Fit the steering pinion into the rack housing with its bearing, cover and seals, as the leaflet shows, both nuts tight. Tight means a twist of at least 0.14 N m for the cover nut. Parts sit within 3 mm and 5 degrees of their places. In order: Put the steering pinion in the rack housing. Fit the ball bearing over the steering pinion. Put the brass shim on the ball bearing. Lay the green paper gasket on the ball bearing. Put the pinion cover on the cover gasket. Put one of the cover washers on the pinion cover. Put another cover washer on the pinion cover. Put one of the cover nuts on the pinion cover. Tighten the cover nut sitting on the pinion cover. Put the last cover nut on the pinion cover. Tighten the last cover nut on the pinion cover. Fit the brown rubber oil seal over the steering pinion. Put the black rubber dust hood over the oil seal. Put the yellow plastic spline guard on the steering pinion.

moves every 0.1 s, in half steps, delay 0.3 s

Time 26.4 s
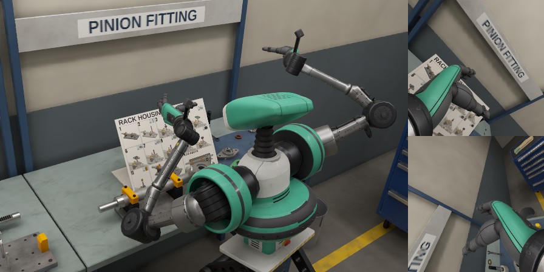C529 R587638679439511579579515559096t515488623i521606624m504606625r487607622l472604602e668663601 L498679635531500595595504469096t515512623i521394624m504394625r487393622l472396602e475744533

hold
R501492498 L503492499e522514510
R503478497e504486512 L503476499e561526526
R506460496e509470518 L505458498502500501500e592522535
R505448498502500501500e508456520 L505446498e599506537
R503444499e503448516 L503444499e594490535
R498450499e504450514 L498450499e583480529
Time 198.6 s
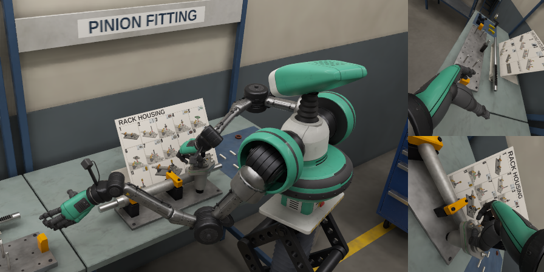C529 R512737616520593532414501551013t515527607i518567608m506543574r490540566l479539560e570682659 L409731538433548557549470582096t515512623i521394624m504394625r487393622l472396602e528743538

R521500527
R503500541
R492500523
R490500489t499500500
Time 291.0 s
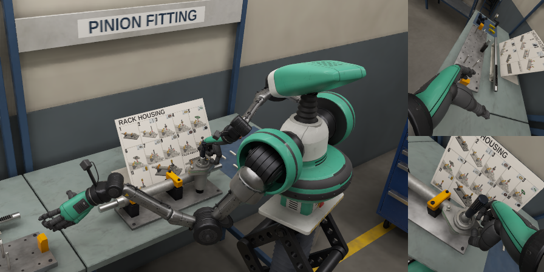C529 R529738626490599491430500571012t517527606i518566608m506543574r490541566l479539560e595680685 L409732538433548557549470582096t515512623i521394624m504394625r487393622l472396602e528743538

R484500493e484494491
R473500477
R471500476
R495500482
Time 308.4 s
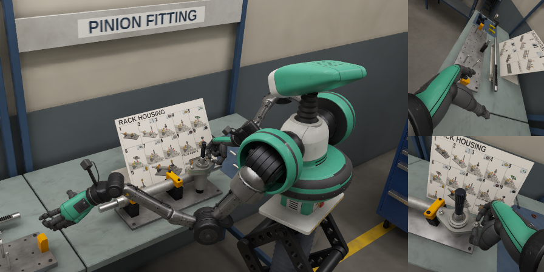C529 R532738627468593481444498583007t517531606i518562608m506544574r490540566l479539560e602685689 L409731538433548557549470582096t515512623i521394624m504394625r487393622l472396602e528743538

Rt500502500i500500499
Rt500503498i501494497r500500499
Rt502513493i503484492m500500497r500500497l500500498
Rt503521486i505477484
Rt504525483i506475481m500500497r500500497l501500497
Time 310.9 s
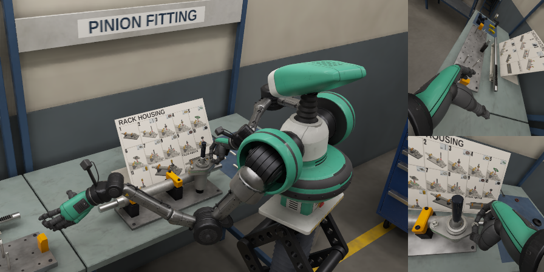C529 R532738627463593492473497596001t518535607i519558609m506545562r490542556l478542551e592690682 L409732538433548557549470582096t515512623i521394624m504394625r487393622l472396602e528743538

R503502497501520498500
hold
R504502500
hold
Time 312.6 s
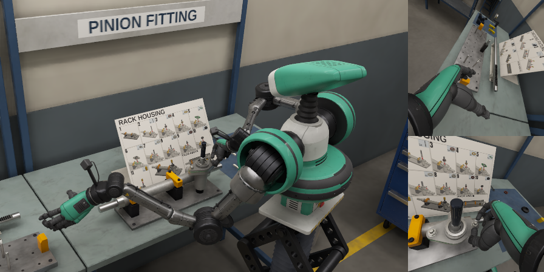C529 R533738627463593501494497600011t518529606i518566608m506544567r490542559l479539553e585687677 L409731538433548557549470582096t515512623i521394624m504394625r487393622l472396602e528743538

Rm500500503r500500502
Rr500500502
Rr500500502l500500502
R500500500500498500500
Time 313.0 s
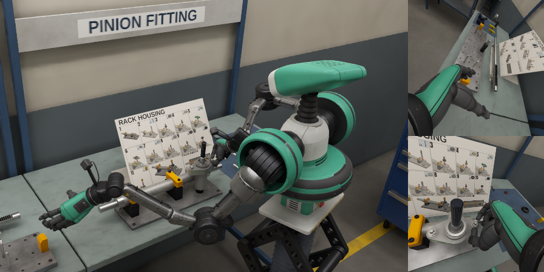C529 R533738627463593501494497600011t518529606i518565608m506544573r490541564l479539557e585687677 L409731538433548557549470582096t515512623i521394624m504394625r487393622l472396602e528743538

R497500503500484500500
R494498504499470502500e526476525
R495498506499462502500
R498498504500460500500
R499500502500460500500
R500498500500460500500
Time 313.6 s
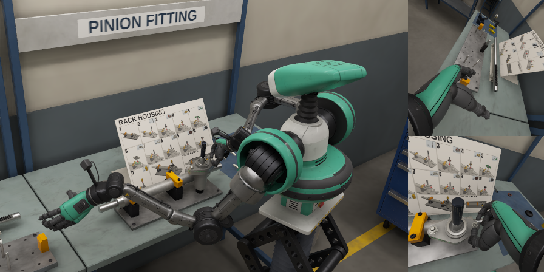C529 R532738627463593497484497599011t518529606i518565608m506544574r490541566l478539559e587686679 L409732538433548557549470582096t515512623i521394624m504394625r487393622l472396602e528743538

R500500500500460500500e545478531
R499498502500460500500
R499500502500460500500
R499498502498460499500
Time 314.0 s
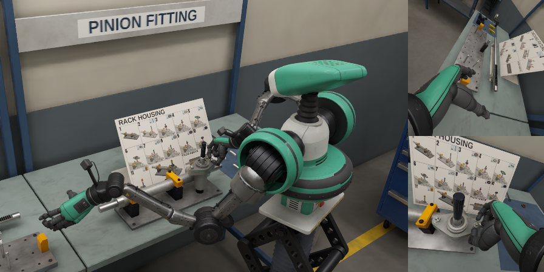C529 R532738627465593488461497592011t518529606i518565608m506544574r490541566l478539559e595682685 L409732538433548557549470582096t515512623i521394624m504394625r487393622l472396602e529743538

R500500500498460499500
R500498500499460502500e550486520
R500498500499460502500
R499498502500460500500
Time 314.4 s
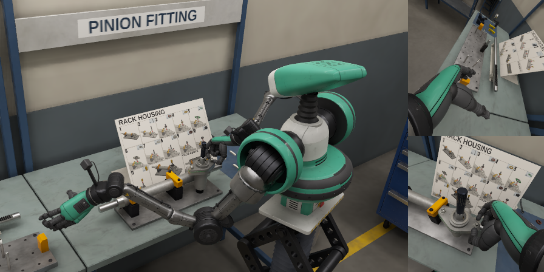C529 R532738627471593478434497575011t518529606i518565608m506544574r490541566l478539559e605679691 L409731538433548557549470582096t515512623i521394624m504394625r487393622l472396602e528743538

R499500502500460500500
R499500502499464502500
R500498500497476501500
R500498500
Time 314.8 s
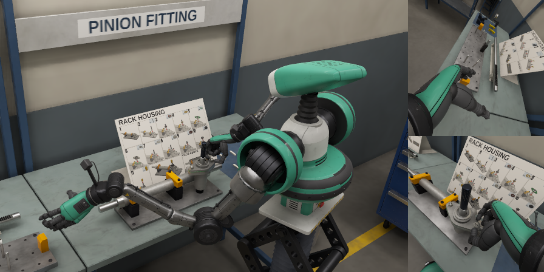C529 R532738627478593470416498554011t518529606i518565608m506544574r490541566l478539559e614676694 L409732538433548557549470582096t515512623i521394624m504394625r487393622l472396602e528743538

hold
hold
R499500502500498500500
R501500503500494500500
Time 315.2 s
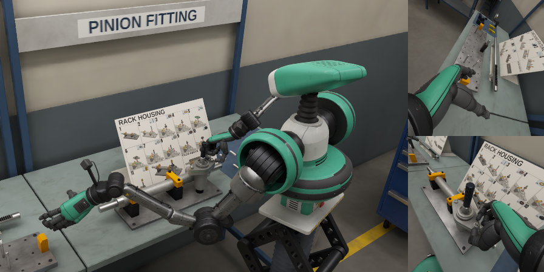C529 R532738626484593466408497538011t518529606i518565608m506544574r490541566l478539559e619676695 L409731538433548557549470582096t515512623i521394624m504394625r487393622l472396602e528743538

R501500503500494500500
hold
hold
hold
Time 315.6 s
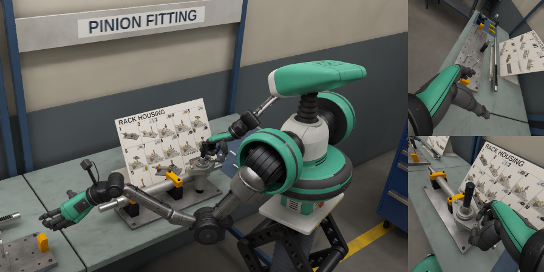C529 R532738627484593466407497535011t518529606i518565608m506544574r490541566l478539559e620676695 L409732538433548557549470582096t515512623i521394624m504394625r487393622l472396602e528743538

Rt499505500i500495500
hold
Ri501495500
Rt500502500i501495500
Ri501495500
Rt500497500i500495500
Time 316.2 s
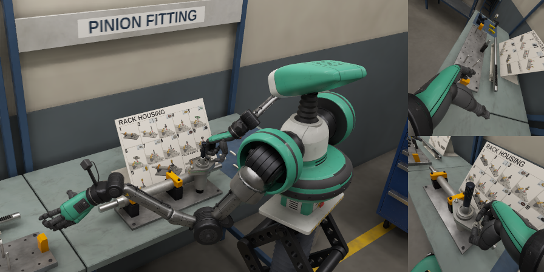C529 R532738627485593466406497535006t517532607i518562608m506544574r490541566l478539559e620676695 L409732538433548557549470582096t515512623i521394624m504394625r487393622l472396602e528743538

Rt501503498i501495497r500500499
Rt502514492i503486490m500500497r500500497l501501498
Rt503524485i505479482
Rt503525484i505477481m500500497r500500497l501500497
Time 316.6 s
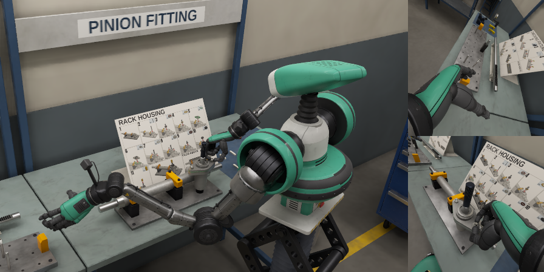C529 R532738627485593466406497535003t517533607i519558609m506544574r490541566l478539559e620676695 L409732538433548557549470582096t515512623i521394624m504394625r487393622l472396602e528743538

Rt504526482i506475480m500500497r500500497l500500498
Rm500500497l500500498
Rm500500497r500500497l500500498
Ri506474479m500500497r500500497l501501498
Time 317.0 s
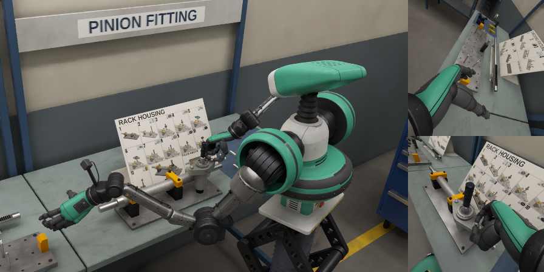C529 R532738627485593466406498535002t518534606i519557608m506544571r490541563l479540557e620676695 L409732538433548557549470582096t515512623i521394624m504394625r487393622l472396602e528743538

hold
R501500498500502500500m500500497r500501497l500501498
R503500499500514500500
R503500499501528498500m500500497l500500498e479502497
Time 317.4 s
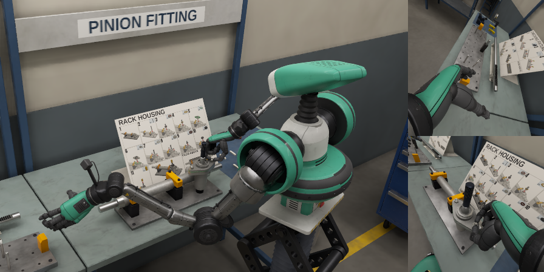C529 R532738627485593466406498535001t518534606i519558609m506544568r490541560l479540554e620676695 L409731538433548557549470582096t515512623i521394624m504394625r487393622l472396602e528743538

R504500500501536498500
R504500500502538501500i506474478m500501498r499501499l500501499
R504500500501536503500
R504500500500534500500
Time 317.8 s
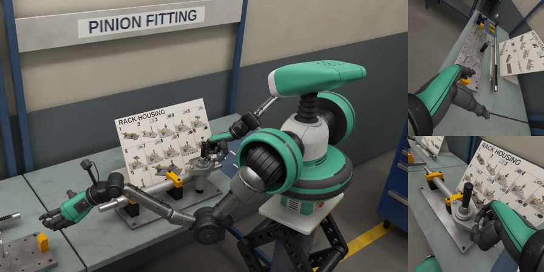C529 R532738627482593467410498543001t518535607i519558609m506544564r490541557l479541552e618676695 L409732538433548557549470582096t515512623i521394624m504394625r487393622l472396602e528743538

R504500500500522500500
R502500501500510500500
hold
R504500502
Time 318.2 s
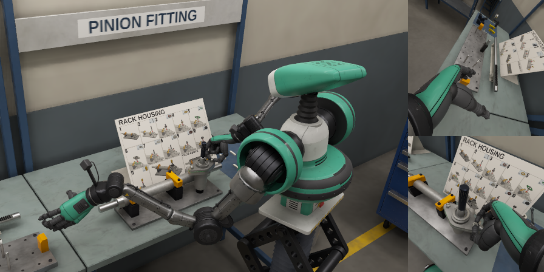C529 R532738627475593473422497562001t518535607i519558609m506545563r490542557l478542551e611678693 L409732538433548557549470582096t515512623i521394624m504394625r487393622l472396602e528743538

hold
R504500502500508500500e491496496
R504500500500522500500e472498489
R504500500500532500500
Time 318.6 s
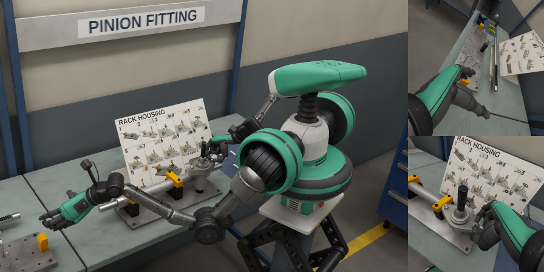C529 R532738627473593474426497567001t518535607i519558609m506545563r490542557l478542551e610679693 L409732538433548557549470582096t515512623i521394624m504394625r487393622l472396602e528743538

R505500498500536500500
R505500498501538498500
R505500498501538498500
R505500498500530500500e463508479
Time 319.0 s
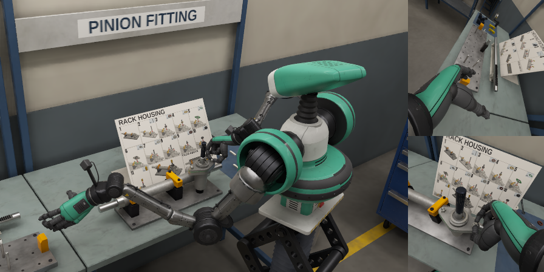C529 R532738627470593478435497576001t518535607i519558609m506545563r490542557l478542551e605679691 L409732538433548557549470582096t515512623i521394624m504394625r487393622l472396602e528743538

hold
hold
hold
R505500498498516499500
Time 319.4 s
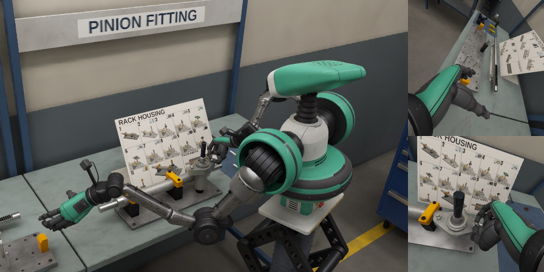C529 R532738627465593486456497590001t516535606i519558609m506545563r490542557l478542551e597681686 L409732538433548557549470582096t515512623i521394624m504394625r487393622l472396602e528743538

R505500498498528499500
R505500498501522498500
hold
R505500498500502500500
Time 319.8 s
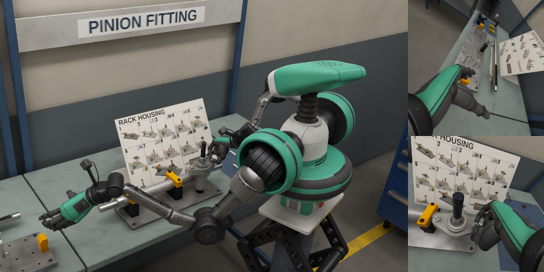C529 R532738627464593488463497593001t516535606i519558609m506545563r490542557l478542551e595682685 L409732538433548557549470582096t515512623i521394624m504394625r487393622l472396602e528743538

hold
hold
R505500498500514500500
R505500498500526500500
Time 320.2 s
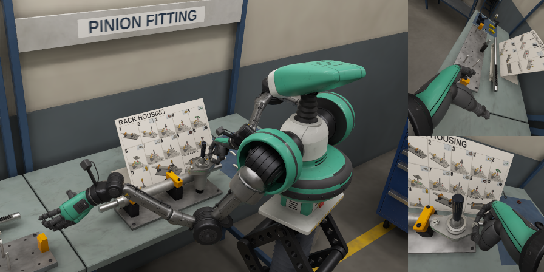C529 R532738627464593491469497595001t516535606i519558609m506545563r490542557l478542551e592683683 L409732538433548557549470582096t515512623i521394624m504394625r487393622l472396602e528743538

R505500498501522498500
hold
R505500498498502499500
Re499494497
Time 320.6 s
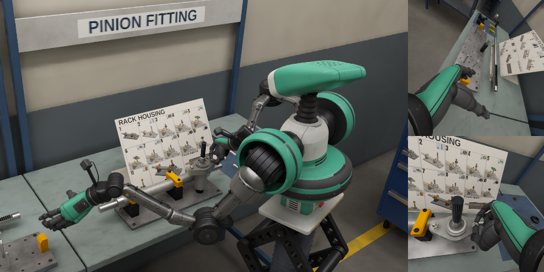C529 R532738627463593495479497598001t516535606i519558609m506545563r490542557l478542551e589685681 L409732538433548557549470582096t515512623i521394624m504394625r487393622l472396602e528743538

hold
hold
hold
R505500498500516500500
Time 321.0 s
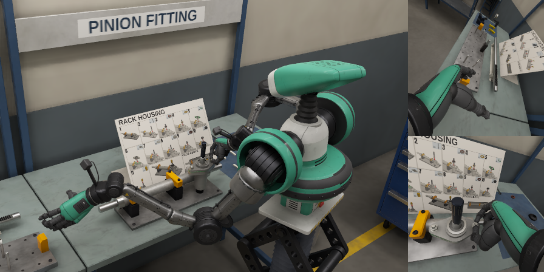C529 R532738627463593495481497598001t516535606i519558609m506545563r490542557l478542551e588685680 L409732538433548557549470582096t515512623i521394624m504394625r487393622l472396602e528743538

R506500496500528500500
R506500496500522500500
hold
hold
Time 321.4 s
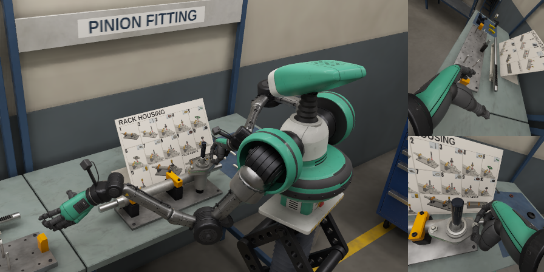C529 R532738627463593498487497599001t516535606i519558609m506545563r490542557l478542551e587685679 L409732538433548557549470582096t515512623i521394624m504394625r487393622l472396602e528743538

hold
Rt503514492i503484490
Rt499500500i500499500
Rt500499500i500501500
Rt500498500i500502500
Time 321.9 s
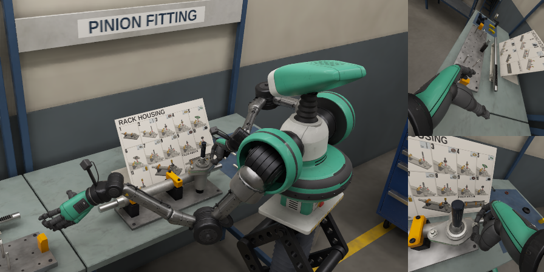C529 R532738627462593500494497600001t516535606i519558609m506545563r490542557l478542551e585687677 L409732538433548557549470582096t515512623i521394624m504394625r487393622l472396602e528743538

Rt500497500i500502500
Rt500496500i500502499
Rt501494500i500507498m500499504r500500502l500499501
Rt501496500i499507498m500499506r500498506l501498505
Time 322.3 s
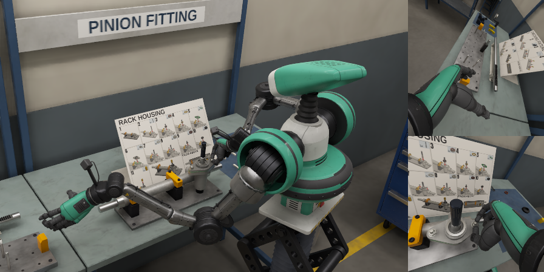C529 R533738627463593500494497600004t516534606i518560610m506545563r490542557l478542551e585687677 L409731538433548557549470582096t515512623i521394624m504394625r487393622l472396602e528743538

Rt501498500i499504499l500499504
R500500500i499500500m500500506r500499503l500499503
Ri500498500m500500506r500500502l500500502
Rr500500502
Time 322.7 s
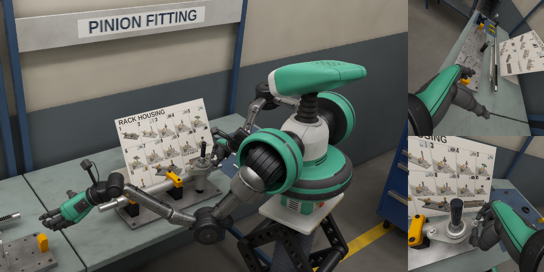C529 R533738627463593500494497600012t517528606i518567608m506544567r490541560l478540554e585687677 L409732538433548557549470582096t515512623i521394624m504394625r487393622l472396602e528743538

Rr500499503
Rr500500502l500500502
Rm500500501r500500502
R500500500500498500500
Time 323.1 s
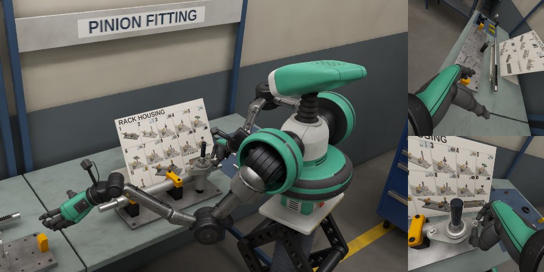C529 R533738627463593500494497600011t517528606i518565608m506544573r490540564l478540557e585687677 L409732538433548557549470582096t515512623i521394624m504394625r487393622l472396602e528743538

R497500503500486500500l501500501
R493498506500472500500
R495498506500464500500
R498498504500462500500l500499501e535474529
R500500500500462500500
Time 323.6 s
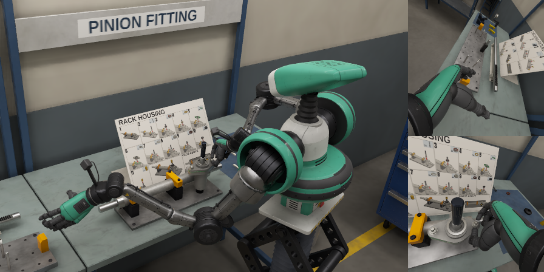C529 R532739627463593499490497600011t517529606i518565608m506543574r490540566l478540559e586687678 L409732538433548557549470582096t515512623i521394624m504394625r487393622l472396602e528743538

R500498500500462500500
R500500500500464500500
R499498502500464500500
R499500502500462500500e547486528
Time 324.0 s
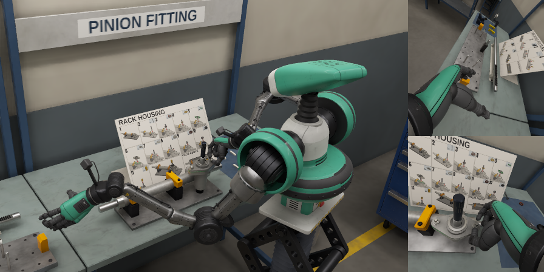C529 R532738627465593488462497593011t517529606i518565608m506543574r490540566l478539560e593682684 L409731538433548557549470582096t515512623i521394624m504394625r487393622l472396602e528742538

R501500503500462500500
R499498502499462502500
R500498500497462501500
R500498500498462499500e548486520
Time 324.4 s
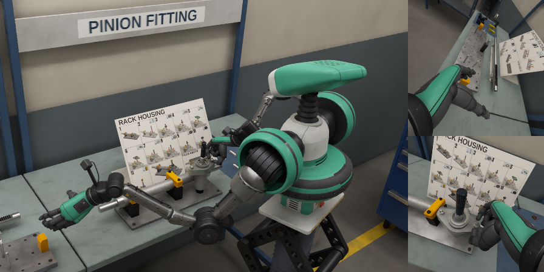C529 R532738627469593481442497582011t517529606i518565608m506543574r490540566l478539560e601680689 L409732538433548557549470582096t515512623i521394624m504394625r487393622l472396602e528743538

R499498502500462500500
R497498501500464500500
R500502500500464500500
R500500500500462500500
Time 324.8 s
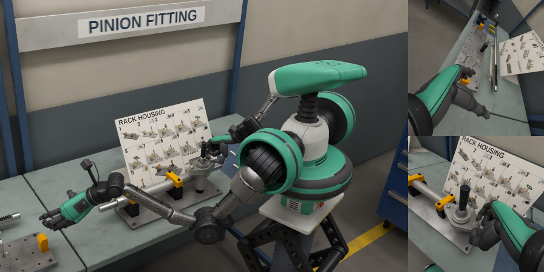C529 R532738627476593472421498561011t517529606i518565608m506543574r490540566l478539560e611678693 L409731538433548557549470582096t515512623i521394624m504394625r487393622l472396602e528743538

R500500500498464499500e526484505
R499498502497478501500
hold
R500500500500498500500
